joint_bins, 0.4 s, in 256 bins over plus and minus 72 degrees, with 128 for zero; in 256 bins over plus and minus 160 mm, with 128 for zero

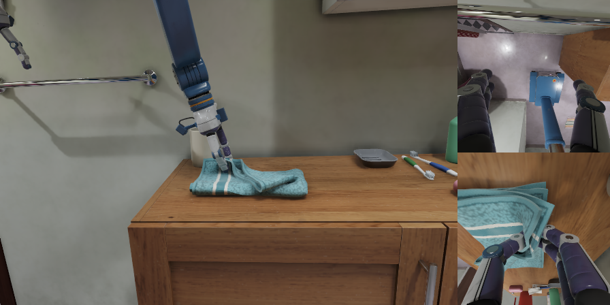R joints 105 7 69 -33 -37 19, 614 -355 40, -1 -30 -95, 100 1 -1, 1, tips 0 -14 147, 12 5 146, -12 3 146. L joints 132 0 66 0 -65 90, 659 225 307, 0 0 -100, 0 -100 0, 126, tips 0 75 145, 12 -74 147, -12 -74 147. Torso joints 822. Camera -153 -452 267, 96 11 -25, 10 -99 -5

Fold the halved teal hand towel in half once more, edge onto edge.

127 128 126 129 127 127 0 128 108 139 128 149 136 128 149 137 128 128 128 128 128 128 255 128 128 128 128 128 128 128 128 128 128
